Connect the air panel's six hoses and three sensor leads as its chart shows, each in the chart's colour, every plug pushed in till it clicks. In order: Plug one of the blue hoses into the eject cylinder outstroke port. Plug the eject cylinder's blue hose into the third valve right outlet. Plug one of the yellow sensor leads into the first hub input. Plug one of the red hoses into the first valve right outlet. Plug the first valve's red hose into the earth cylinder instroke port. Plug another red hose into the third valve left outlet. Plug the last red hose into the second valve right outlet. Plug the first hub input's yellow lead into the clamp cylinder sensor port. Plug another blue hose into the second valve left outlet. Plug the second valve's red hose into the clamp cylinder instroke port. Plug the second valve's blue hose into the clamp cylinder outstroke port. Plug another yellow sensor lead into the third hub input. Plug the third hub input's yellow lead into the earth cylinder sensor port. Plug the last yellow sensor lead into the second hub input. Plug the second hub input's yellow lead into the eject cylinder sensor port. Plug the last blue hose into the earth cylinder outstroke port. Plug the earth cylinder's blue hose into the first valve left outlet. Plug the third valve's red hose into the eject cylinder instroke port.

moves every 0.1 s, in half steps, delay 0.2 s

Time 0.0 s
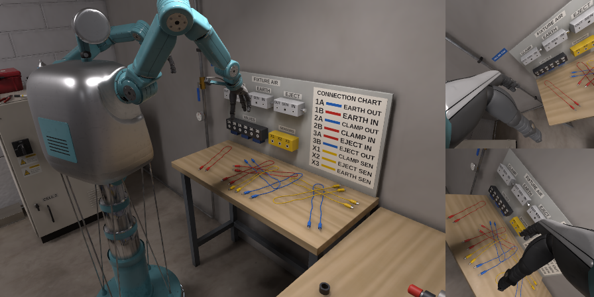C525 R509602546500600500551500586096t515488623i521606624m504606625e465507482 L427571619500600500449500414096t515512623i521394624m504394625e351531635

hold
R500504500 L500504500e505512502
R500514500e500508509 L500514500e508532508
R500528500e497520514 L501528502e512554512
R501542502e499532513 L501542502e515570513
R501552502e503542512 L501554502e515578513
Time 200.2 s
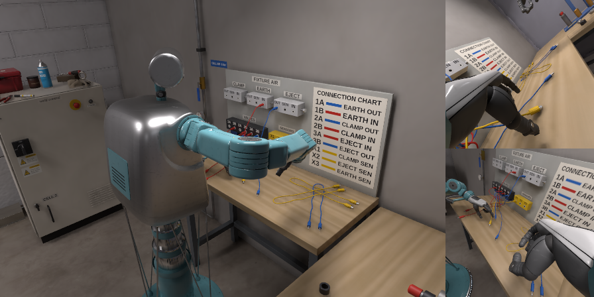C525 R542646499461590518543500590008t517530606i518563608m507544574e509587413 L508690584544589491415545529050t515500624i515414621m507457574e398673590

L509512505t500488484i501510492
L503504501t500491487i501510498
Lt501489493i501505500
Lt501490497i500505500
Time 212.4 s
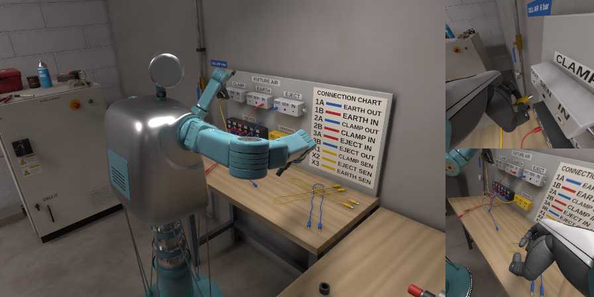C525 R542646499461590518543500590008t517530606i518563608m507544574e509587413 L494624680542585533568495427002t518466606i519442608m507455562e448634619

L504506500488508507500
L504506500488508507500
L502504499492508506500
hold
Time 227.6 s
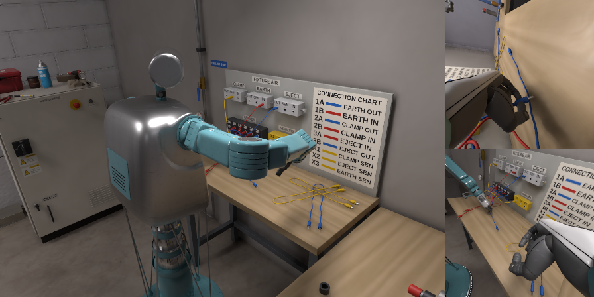C525 R542646499461590518543500590008t517530606i518563608m507544574e509587413 L505697619542582539437496577001t518465606i520444608m507456563e411623644

L473474477498498501500e478490505
L470472476497494503500
L468474477495486504500
L468478477492480506500
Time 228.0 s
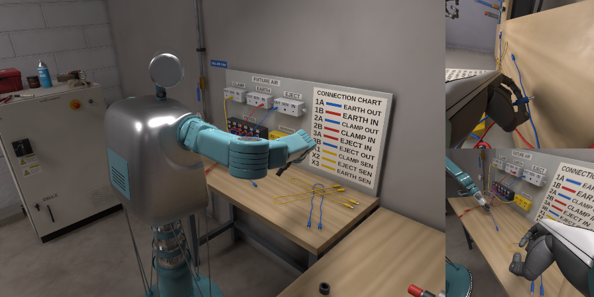C525 R542646499461590518543500590008t517530606i518563608m507544574e509587413 L499692615541583539436496577001t518465606i521444608m507455562e406621645

L469482479490476507500
L472488482489470509500
L470492482488468512500
L470494482487466510500
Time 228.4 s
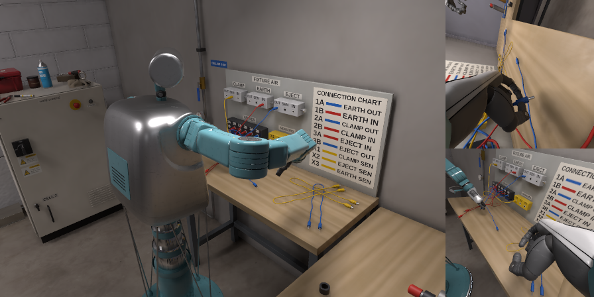C525 R542646499461590518543500590008t517530606i518563608m507544574e509587413 L492688610532587539425497566001t518465606i521444608m507455562e402624644

L470494482486466508500
L471494484486466508500
L472492486486466508500
L473492488485466506500
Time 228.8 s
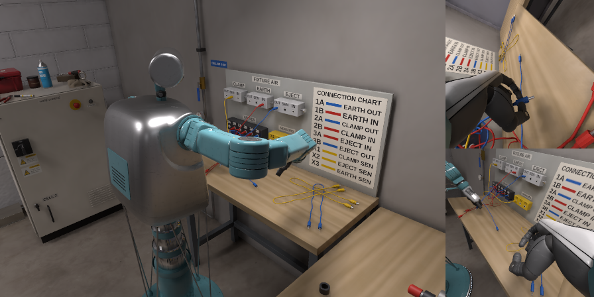C525 R542646499461590518543500590008t517530606i518563608m507544574e509587413 L486687606516592536411497546001t518465606i521444608m507455562e400627643

L478492494485466506500
L482490504485464505500
L488488512484466503500
L492486521484466503500e489490505
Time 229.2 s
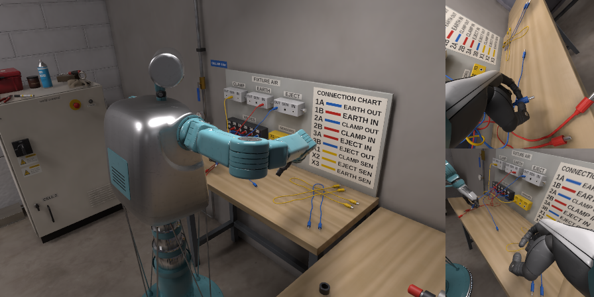C525 R542646499461590518543500590008t517530606i518563608m507544574e509587413 L480685604503596528403496523001t518465606i521444608m507455562e398629642

L495484528483466501500e489486505
L500482535484466498500e487484506
L501482537484466498500e486488504
L501482537484464498500
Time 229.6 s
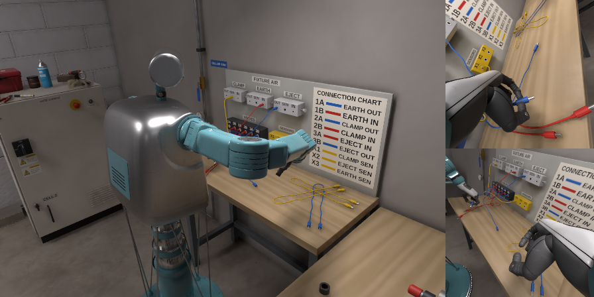C525 R542646499461590518543500590008t517530606i518563608m507544574e509587413 L478682608497599516400497499001t518465606i521444608m507455562e396627643

L500482535484464498500
L500482535483466496500
L501482537484466494500
L501484537486466493500t503489495
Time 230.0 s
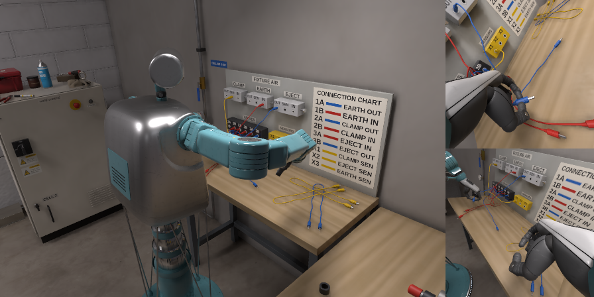C525 R542646499461590518543500590008t517530606i518563608m507544574e509587413 L478678616496600503404497473001t518465606i521444608m507455562e392625644

L500484535486466493500
L499482533486466493500
L498482536485466491500
L498482536487466490500
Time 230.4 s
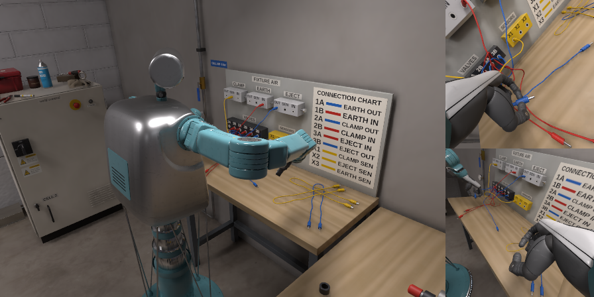C525 R542646499461590518543500590008t517530607i518563608m507544574e509587413 L479675623501600491413497451001t519465606i521443609m507455562e388623644

L498484536487466490500
L497484534489466490500
L497484534490466487500
L497482534490464487500
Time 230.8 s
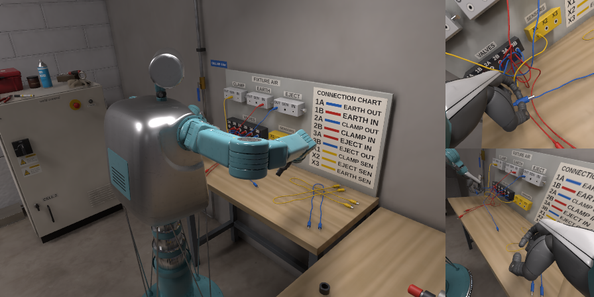C525 R542646499461590518543500590008t517530606i518563608m507544574e509587413 L479671630511598483428496431001t519465606i521443609m507455562e385622644

L497482534490464487500
L497484534492466486500e487490499
L497484534492466486500
L498484531494466485500
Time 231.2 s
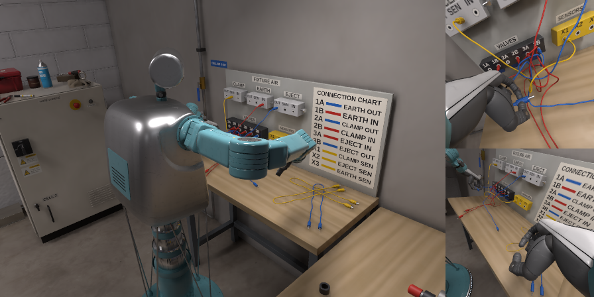C525 R542646499461590518543500590008t517530606i518563608m507544574e509587413 L479667637525595480447496415001t519465606i521443609m507455562e381621643

L497484532494466485500t500490495i500511493
L497484532495466483500
L498484531495464485500
L499484529497464484500
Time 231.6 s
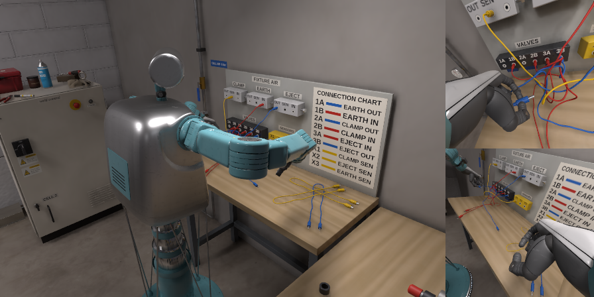C525 R542646499461590518543500590008t517530606i518563608m507544574e509587413 L479664644540590483469496405001t518465606i522443609m507455562e379620643

L502486530497466484500
L506488528499466483500
L510490528502466484500
L514494527502466484500
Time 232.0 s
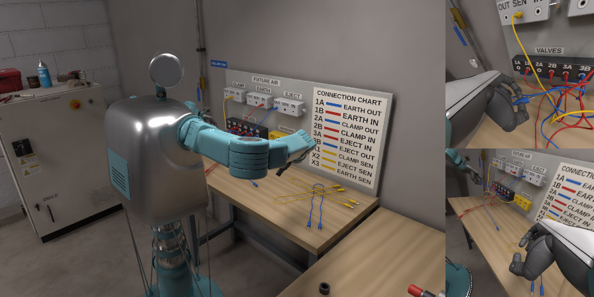C525 R542646499461590518543500590008t517530606i518563608m507544574e509587413 L479660650553584493494496400001t518465607i522444608m507455562e381622643

L518496525502464484500e535522500
L521496523504464483500
L524498525506466484500
L523500523506466484500
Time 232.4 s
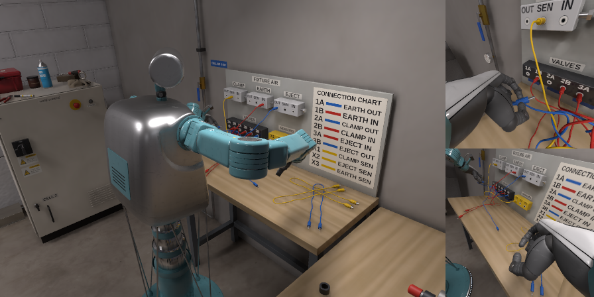C525 R542646499461590518543500590008t517530606i518563608m507544574e509587413 L483659657563577509519496402001t518465607i522444608m507455562e388627642

L523498523506466484500
L526498524506466484500
L526498524507464486500
L526498524509464485500e561518489
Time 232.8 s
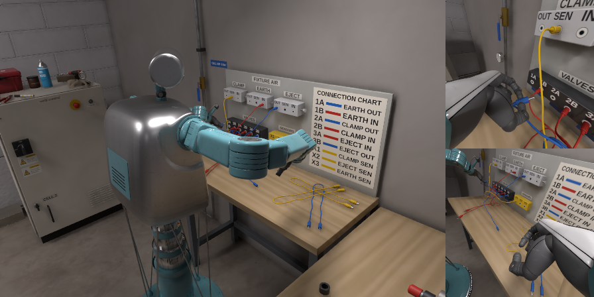C525 R542646499461590518543500590008t517530606i518563608m507544574e509587413 L488658662567569528542496409001t517465607i522444608m507455562e398634640

L526498524510466487500
L526498524511466486500
L524502520509468490500e560528472
L524504516507474495500e555532467
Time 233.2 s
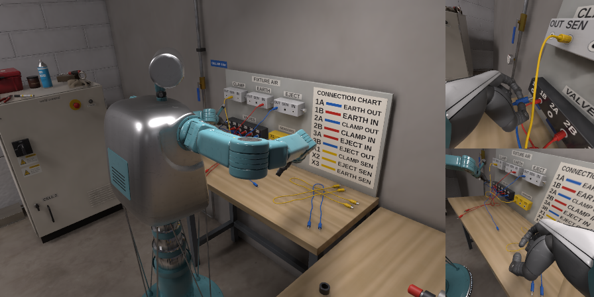C525 R542646499461590518543500590008t517530606i518563608m507544574e509587413 L493657668564560549563496422001t517465607i522444608m507455562e411638637

L523512512500482500500e546528467
L521518508496490506500e537522471
L519526503490500511500e526518475
L516534497484510518500e517512484
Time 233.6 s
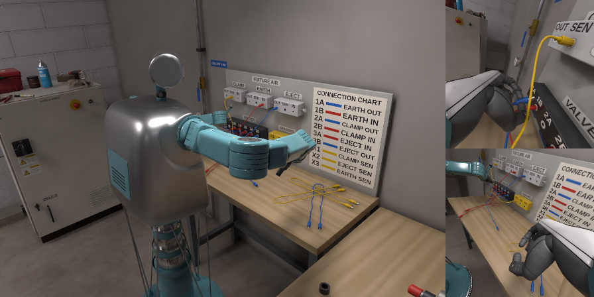C525 R542646499461590518543500590008t517530606i518563608m507544574e509587413 L498659672556557560575496434001t517465607i522444608m507455562e421643631

L515536495479514522500
L515536495479516522500
L515532494480516520500
L513528494483514516500
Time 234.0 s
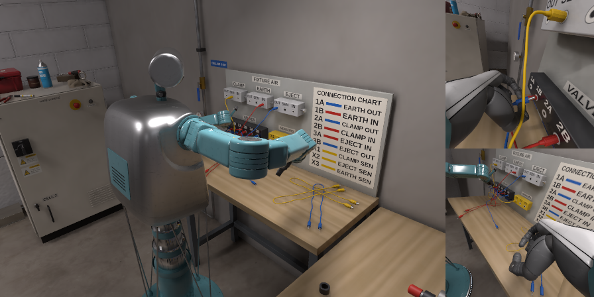C525 R542646499461590518543500590008t517530606i518563608m507544574e509587413 L501666671551571549571498430001t517465607i522444608m507455562e424644628

L509520496486510513500
L505514498491506508500
L504508498495504504500
hold
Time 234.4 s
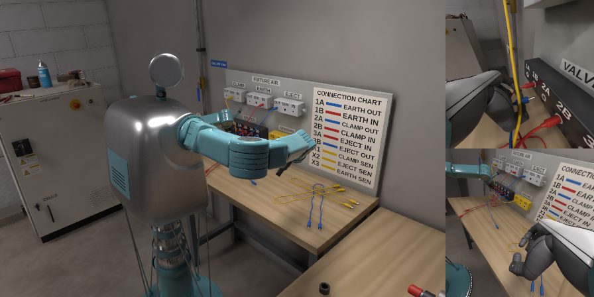C525 R542646499461590518543500590008t517530606i518563608m507544574e509587413 L503672670546581536565497424001t517465607i522444608m507455562e426643628

hold
L502500499500498500500
L506504504499490503500
L513506510497480503500
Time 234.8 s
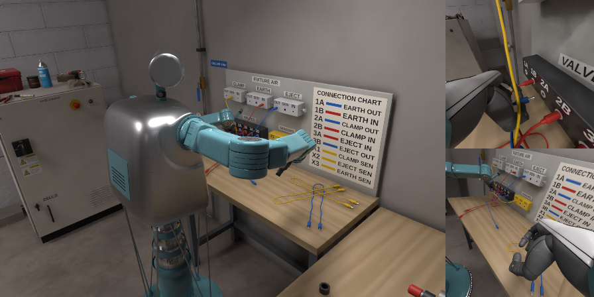C525 R542646499461590518543500590008t517530606i518563608m507544574e509587413 L504672669546582534564496423001t517465607i522444608m507455562e426643628

L516508512498472505500
L518508512498472505500
L515506509499482503500
L510504509
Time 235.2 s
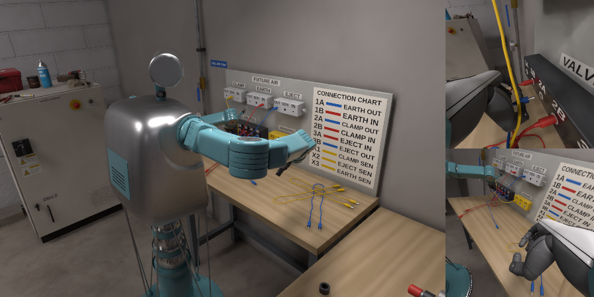C525 R542646499461590518543500590008t517530607i518563608m507544574e509587413 L506674671538584539575497434001t517465607i522444608m507455562e437640624

L508502508499498503500
L508498508498500505500
L506494504494500511500
L505492502492500517500
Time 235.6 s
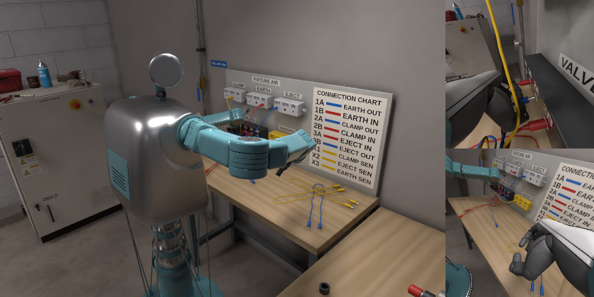C525 R542646499461590518543500590008t517530606i518563608m507544574e509587413 L508674673535585540578497438001t517465607i522444608m507455562e441638623

L503492503493500514500
L506494504497500508500
hold
L503498501501500502500
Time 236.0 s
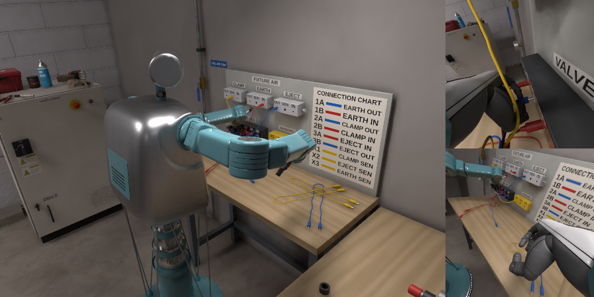C525 R542646499461590518543500590008t517530606i518563608m507544574e509587413 L508673674527589536578501438001t517465607i522444608m507455562e446634621

L503500501
hold
hold
Lt502487493i499513492m500500501
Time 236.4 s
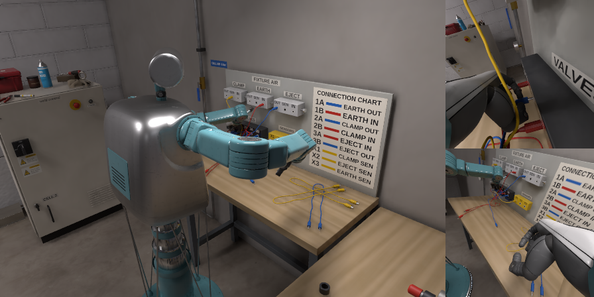C525 R542646499461590518543500590008t517530606i518563608m507544574e509587413 L508673674526590536578502438001t516465607i522444608m507455562e446633621

L504500500t504480487i501520486
Lt505475483i503523482
Li504524481
L504500505t506475482
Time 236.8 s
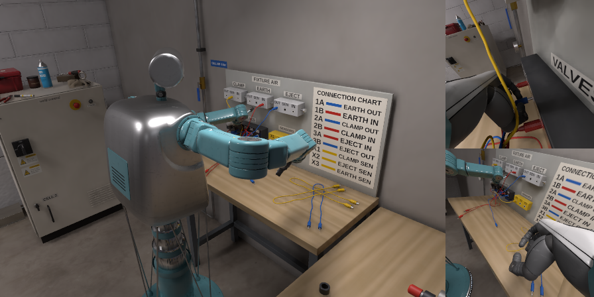C525 R542646499461590518543500590008t517530606i518563608m507544574e509587413 L509673674526590536578502438000t516465606i519444609m507455563e446633621

L507500506i506524481
L512498508m500500499
L513498510
L514498511
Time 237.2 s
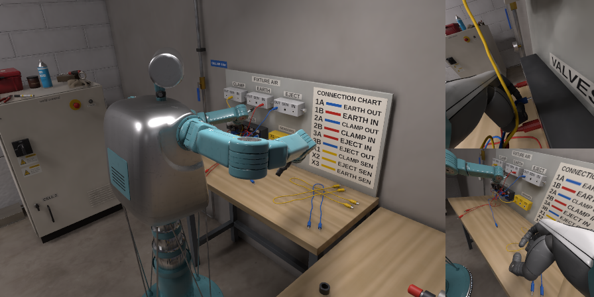C525 R542646499461590518543500590008t517530606i518563608m507544574e509587413 L510673674526590535578502438000t515464606i518444609m507455563e448632620

L516498511
L519498514
L521496513
L518496512
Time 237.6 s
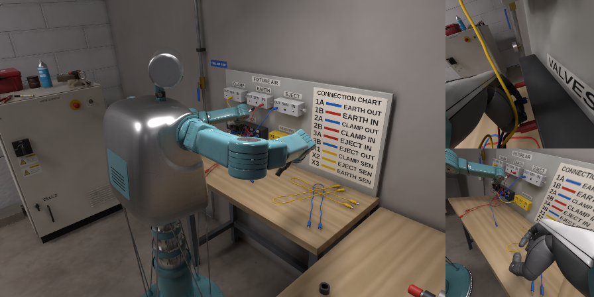C525 R541646499462590518543500590008t517530606i518563608m507544574e509587413 L510673675525590535578502438000t514464606i518444609m507455562e450630619

hold
hold
hold
L507498501
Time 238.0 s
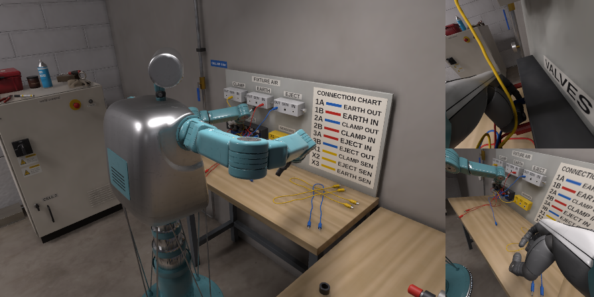C525 R541646499461590518543500590008t517530606i518563608m507544574e509587413 L511673676526590536578502438000t513464606i518443609m507455562e451629619

L503500501
L499502498
L495502498
L497502497
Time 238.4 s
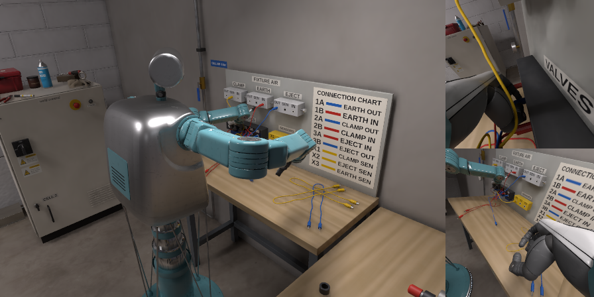C525 R542646499461590518543500590008t517530606i518563608m507544574e509587413 L511673676526590536578502438000t514464606i518444609m507455562e450631620

Lt507475482i506525480
L497502499
hold
L497502499
Lt506477484i505523482m500500501
L500500500t505487493i503512491m500501505
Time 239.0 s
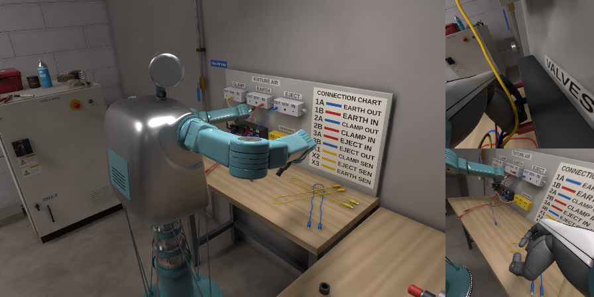C525 R542646499461590518543500590008t517530606i518563608m507544574e509587413 L511673676526590536578502437000t515464606i519444609m507455562e449631620

Lt503500498i500498497m500502508
Lt503505501i499493499m500501506
Lt503506501i499492499m500500504
Li499493500m500500502
Lt502505500i500498500m499500504
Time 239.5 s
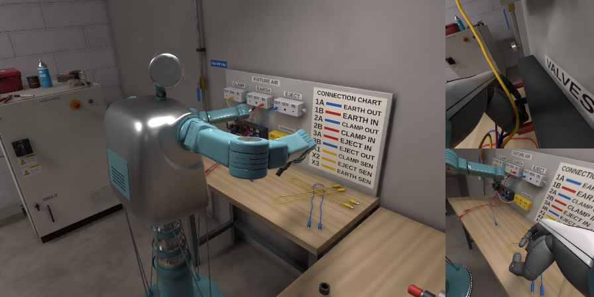C525 R542646499461590518543500590008t517530606i518563608m507544574e509587413 L511673676526590536578502438005t517467606i518438608m507457570e449631620

hold
Li500502500
L500500496
L494500492i500501500
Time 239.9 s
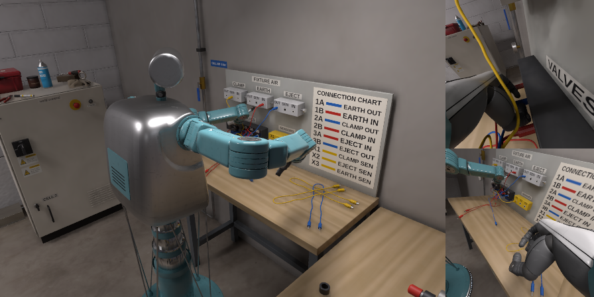C525 R542646499461590518543500590008t517530606i518563608m507544574e509587413 L510673676526590536578502438007t518469606i518436608m506457573e449631620

L487500486
L481498482t499503501e476514515
L478492479t498503501
L473488479
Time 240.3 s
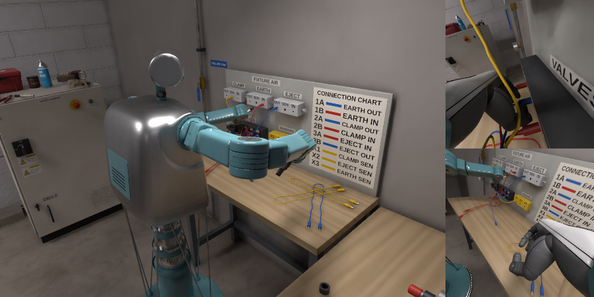C525 R542646499461590518543500590008t517530606i518563608m507544574e509587413 L508672674526590536578502438008t520470606i518436608m506457574e445634622

L468480481t498500500
L465478485t499498500
L466478493t500497500
L474480496500500500500e468468542
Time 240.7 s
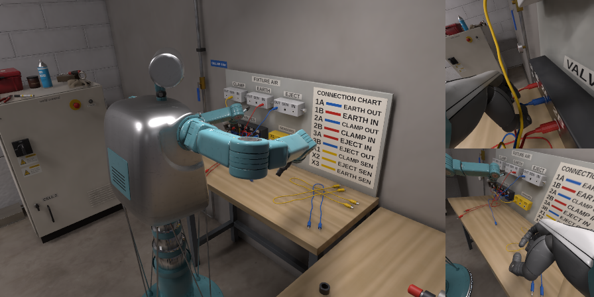C525 R542646499461590518543500590008t517530606i518563608m507544574e509587413 L501668670526589536578502438010t517471607i518436608m506457574e438637625

L473484499e467440558
L462486503e462442554
L448484505e451446548
L437478506e442444547
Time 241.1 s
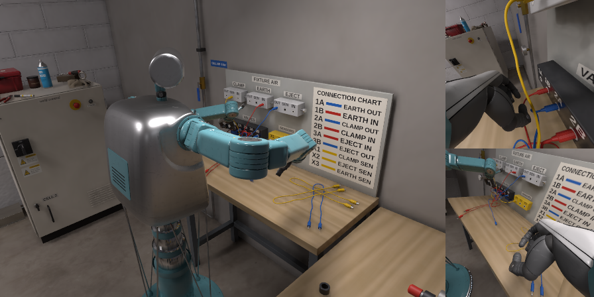C525 R542646499461590518543500590008t517530606i518563608m507544574e509587413 L495665669527589537578502438008t518469607i518436608m506457574e431629635

L431476506e438448542
L431478506e438456534
L433476505499498503500e435460526
L435476507e441464519
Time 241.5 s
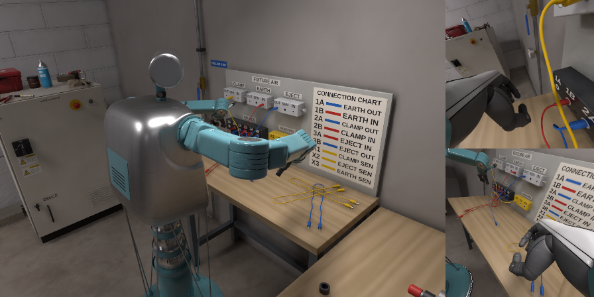C525 R542646499461590518543500590008t517530606i518563608m507544574e509587413 L481661670527589536578502438008t518469607i518436608m506457574e417619644

L443478505498500501500e445472515
L454484505e452480510
L467490504e470480507
L479492503
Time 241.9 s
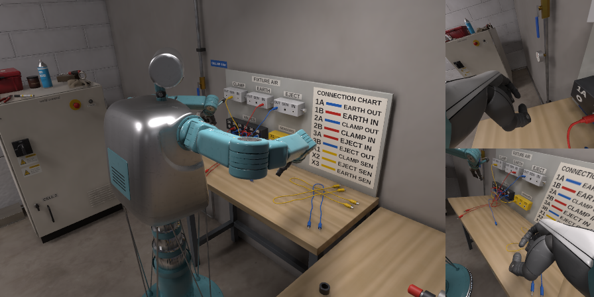C525 R542646499461590518543500590008t517530606i518563608m507544574e509587413 L469656671526590536578502438008t518469607i518436608m506457574e406613647

hold
L498498501
hold
hold
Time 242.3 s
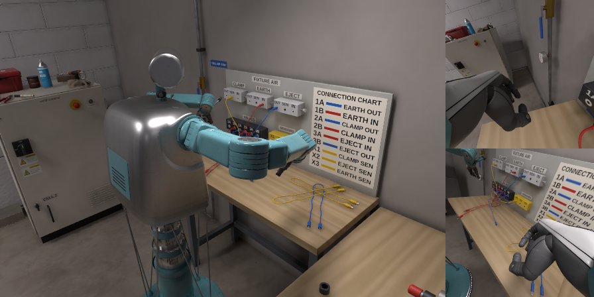C525 R542646499461590518543500590008t517530606i518563608m507544574e509587413 L466655672526590536578502438008t518469607i518436608m506457574e403611647

hold
L503502497498502501500
L509506490495508504500
L513514479490514507500e507512497
L519520468485522511500e509520496
L525524458481528512500e513524494
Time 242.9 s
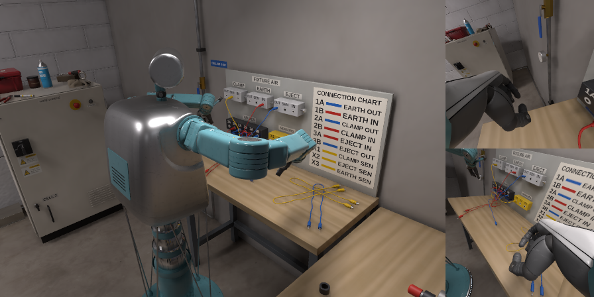C525 R542646499461590518543500590008t517530606i518563608m507544574e509587413 L468656670525591533576502435008t518469607i518436608m506457574e404612647

L530528448478536514500e515528494
L532532438472542516500e514534492
L531534427468550516500e516542486
L533534420466556517500e515546485
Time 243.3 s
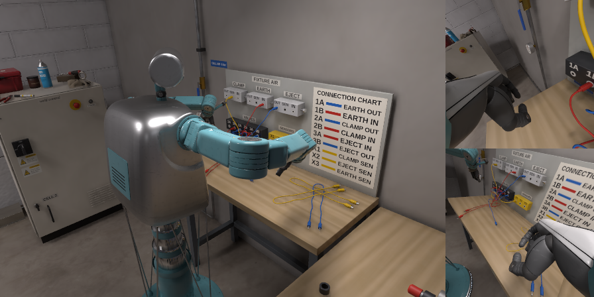C525 R542646499461590518543500590008t517530606i518563608m507544574e509587413 L473662660521597514560498420008t518469607i518436608m506457574e407618646

L530534413465562515500e515552480
L526532406463568514500e514558477
L521528403463572510500e510560472
L517524403461574506500e508564468
